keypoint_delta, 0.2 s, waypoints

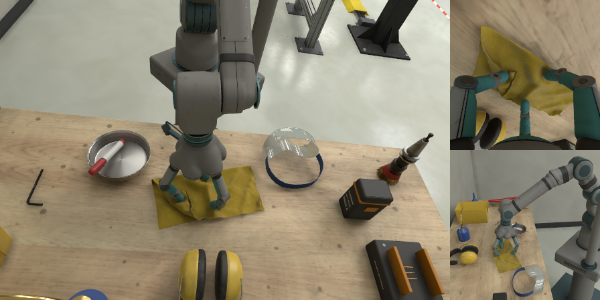R 32 631 365, 10 99 -12, 95 -7 30, 82, tips 0 -49 178, 47 28 178, -42 24 178. Camera 654, 12 78 62, 99 -15 0

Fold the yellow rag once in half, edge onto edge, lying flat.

R501501500502498500494500498t500498501i501500501m498501501
